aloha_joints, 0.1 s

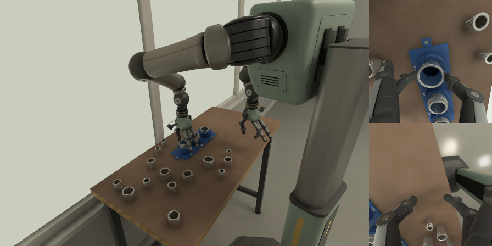R joints 81 31 -126 129 -61 -29 3, 283 -150 86, -2 0 -100, -100 1 2, 54, tips 0 -37 145, 23 103 129, 0 35 147, -23 103 129. L joints 78 26 -110 91 -66 -11 -25, 486 133 69, -2 1 -100, 100 0 -2, 51, tips 0 36 145, 23 -84 143, 0 -33 147, -23 -78 145. Torso joints 929. Base. Camera -272 716 645, 71 -55 -44, -63 -77 -5
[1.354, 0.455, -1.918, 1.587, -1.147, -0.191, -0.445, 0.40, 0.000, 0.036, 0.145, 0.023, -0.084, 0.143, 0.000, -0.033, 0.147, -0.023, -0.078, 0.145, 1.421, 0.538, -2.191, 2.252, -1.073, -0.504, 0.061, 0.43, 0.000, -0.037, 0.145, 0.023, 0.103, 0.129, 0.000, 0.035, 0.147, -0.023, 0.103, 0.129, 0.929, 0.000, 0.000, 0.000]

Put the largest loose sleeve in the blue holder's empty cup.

[1.336, 0.444, -1.935, 1.561, -1.118, -0.198, -0.459, 0.29, 0.000, 0.025, 0.143, 0.023, -0.089, 0.140, 0.000, -0.017, 0.143, -0.023, -0.078, 0.145, 1.410, 0.537, -2.195, 2.240, -1.064, -0.511, 0.049, 0.43, 0.000, -0.036, 0.145, 0.023, 0.103, 0.128, 0.000, 0.035, 0.147, -0.023, 0.103, 0.128, 0.934, 0.000, 0.000, 0.000]
